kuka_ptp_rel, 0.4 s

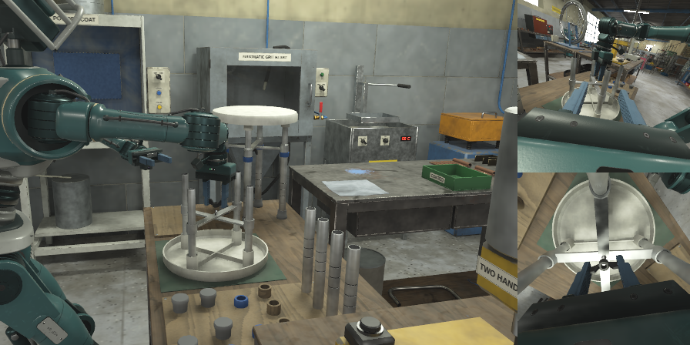R joints 84 31 -96 86 -94 81 -158, 505 -139 176, -1 0 -100, -56 83 0, 45. L joints 69 60 -102 91 12 54 -127, 458 143 250, 12 -99 0, -99 -12 0, 56. Torso joints 400. Base. Camera -176 -1268 607, 58 78 -25, 81 -59 2

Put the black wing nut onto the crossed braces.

R: PTP_REL {A1 -0.79, A2 -0.26, A3 -0.32, A4 -0.55, A5 -0.57, A6 -0.79, A7 -0.16}
R: GRIP(34.8)
